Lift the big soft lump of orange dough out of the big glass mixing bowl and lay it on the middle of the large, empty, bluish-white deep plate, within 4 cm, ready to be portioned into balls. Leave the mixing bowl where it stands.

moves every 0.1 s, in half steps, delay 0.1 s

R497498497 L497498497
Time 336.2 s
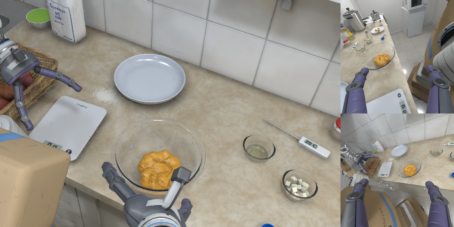C548 R502637335488557581589542483126t500426646i500574647e524628236 L442670409568556453437512423126t500575646i500426647e364676427

hold
hold
L500496497
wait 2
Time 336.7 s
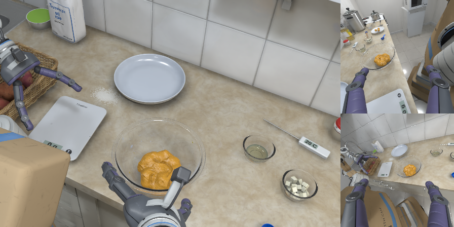C548 R502637335488557581589542483126t500426646i500574647e524628236 L442670409568556453437512423126t500575646i500426647e364676427

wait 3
L503498497t500499500i500501500
L524500503504502505500t500495500i500505500e508480509
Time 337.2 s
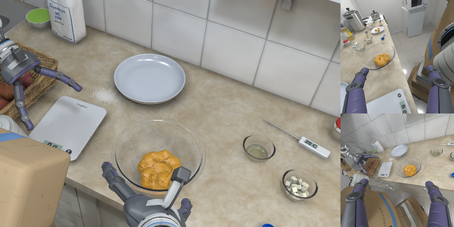C548 R502637335488557581589542483126t500426646i500574647e524628236 L442670409568556453437512423126t500575646i500426647e364676427

L547506509508506509500t500497501i500502501e510456518
L570512514510510512500t500489503i500516504e522434526
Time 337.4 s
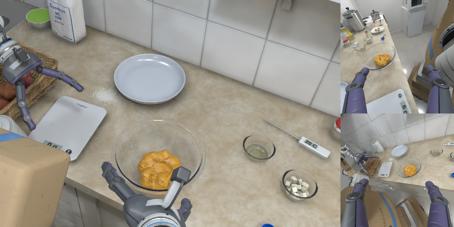C548 R502637335488557581589542483126t500426646i500574647e524628236 L445670410567557453436512424126t500573646i500428647e365674428

L580516516513510512500t500498500i500502500e545430538
R499498496 L575518515513510512500t500488502i500520503
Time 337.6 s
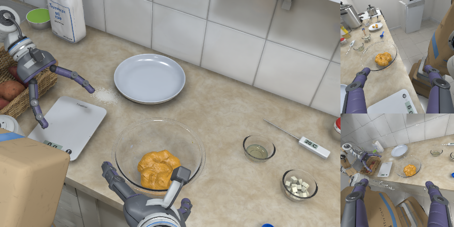C548 R502637335488557581589542483126t500426646i500574647e524628236 L452672412562562452433511427122t500569647i500431648e368666431

L567516511513508512500t500476503i500538501
L565516508513508512500t500497500i500505500
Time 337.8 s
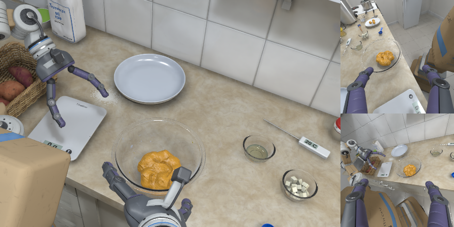C548 R502637335488557581589542483126t500426646i500574647e524628236 L460675414556568453429511430111t500565648i500438649e375660437

L556514505512508511500t500513497i500481496e568462531
L547512502509506508500
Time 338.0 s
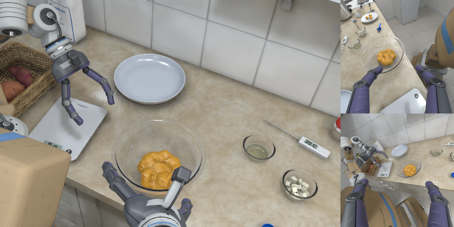C548 R502637335488557581589542483126t500426646i500574647e524628236 L467677415551573454426510434075t500551650i500459651e386656443

L543510501509506508500t500510497i500483496
L544512499511506509500
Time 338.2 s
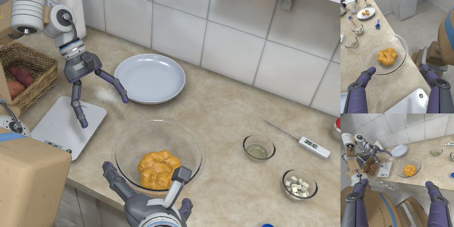C548 R502637335488557581589542483126t500426646i500574647e524628236 L473679416546576455424509436113t500567647i500437649e390651444

L558518500512508511500
L572526499514510514500
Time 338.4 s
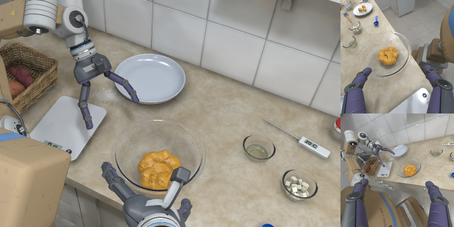C548 R502637335489557581589542483126t500426646i500574647e524628236 L477681416542580457421508439121t500569646i500432647e394642442

L579534494516512515500
L583542487516514515500
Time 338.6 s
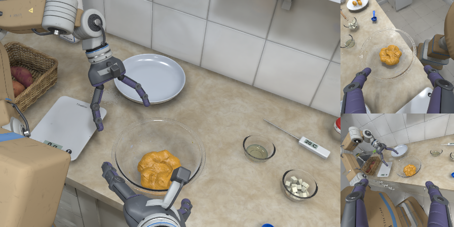C548 R502637335489557581589542483126t500426646i500574647e524628236 L485684417535584459419506442122t500569646i500431646e403632440

L575548481513512512500
L562552474512510511500e606494489
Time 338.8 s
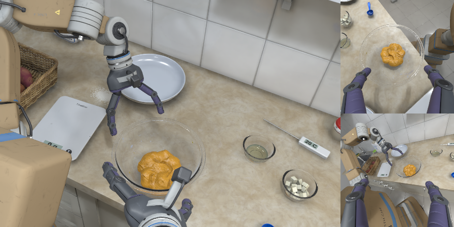C548 R502637335488557581589542483126t500426646i500574647e524628236 L494689416526589463415503447122t500570646i500431646e416624437

L541546471508506506500e579516504
L526542472505502503500e553524510
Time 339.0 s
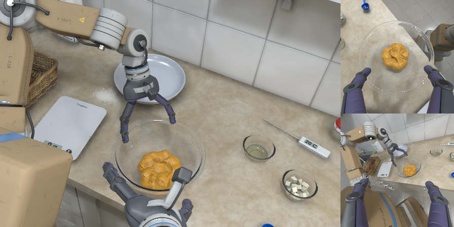C548 R502637335488557581589542483126t500426646i500574647e524628236 L501695414520592466413501451122t500570646i500431646e428623436

L510526481e528520508
L502510490
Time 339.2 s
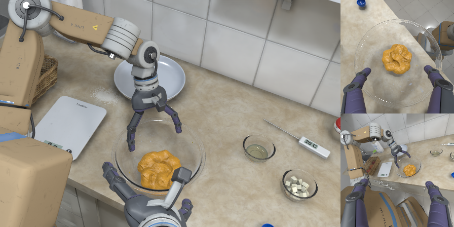C548 R502637335488557581589542483126t500426646i500574647e524628236 L504700411518593467412500452122t500570646i500431646e434625437

hold
hold
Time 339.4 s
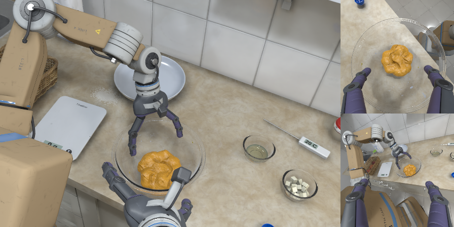C548 R502637335488557581589542483126t500426646i500574647e524628236 L505702410518593468413500452122t500570646i500431646e435626437

hold
hold
hold
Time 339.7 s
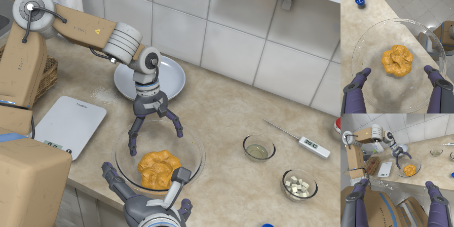C548 R502637335488557581589542483126t500426646i500574647e524628236 L505702410518593467413500451122t500570646i500431646e434627437

L497494497
hold
hold
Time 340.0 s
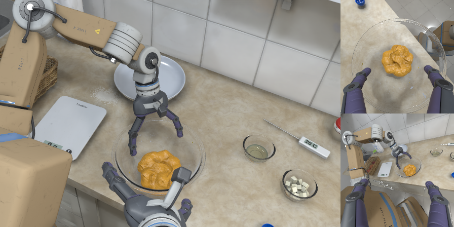C548 R502637335488557581589542483126t500426646i500574647e524628236 L505701410518593467413500451122t500570646i500431646e434626437

L497502497
L498524494
